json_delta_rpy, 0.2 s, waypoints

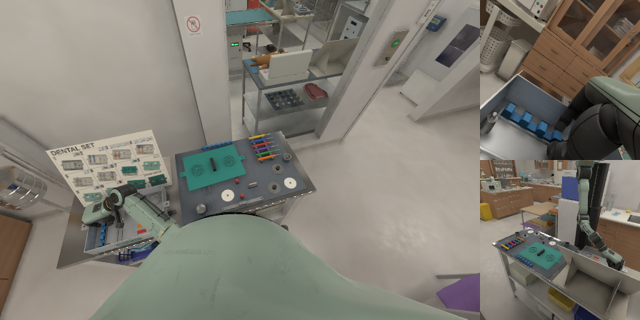R 383 571 892, -4 26 -96, -9 96 27, 7, tips 19 38 148, 21 75 150, 8 54 75, -13 51 67. Base. Camera 102 -8 1699, 57 -6 -82, -11 -99 0

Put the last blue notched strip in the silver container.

{"arm": {"position": {"x": 0.2, "y": 0.2, "z": 0.4}, "grip": 0.08, "thumb": {"thumb_x": 0.1, "thumb_y": -0.7, "thumb_z": 0.0}, "index": {"index_x": -0.4, "index_y": 1.6, "index_z": -0.2}, "middle": {"middle_x": -0.1, "middle_y": 0.0, "middle_z": 0.7}, "ring": {"ring_x": 0.0, "ring_y": 0.1, "ring_z": 0.0}}}
